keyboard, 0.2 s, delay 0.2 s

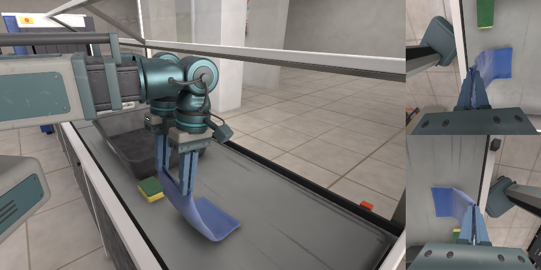R -39 312 398, -11 99 -8, -77 -14 -62, 5. L -105 312 489, -10 99 -8, 77 13 62, 7. Camera 529, 0 42 91, 100 1 0

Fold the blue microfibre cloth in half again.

R> r17 L> r17 x1
